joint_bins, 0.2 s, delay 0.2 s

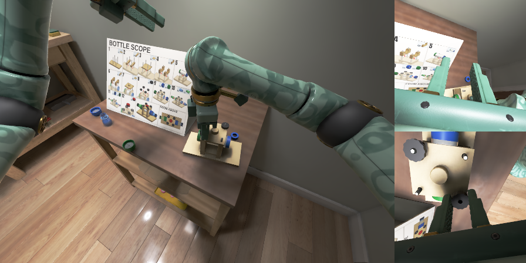R joints 95 9 -72 89 129 -134 -150, 518 -1 885, 0 0 -100, -99 -11 0, 24. L joints 93 26 -28 88 108 -111 -122, 658 134 1128, 51 -61 -60, -52 -78 35, 32. Torso joints 191. Base. Head 3 48. Camera 214 4 1221, 67 3 -74, 5 -100 0

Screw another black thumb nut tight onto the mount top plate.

127 128 128 128 127 128 128 0 128 128 128 128 128 128 128 73 128 128 128 128 128 128
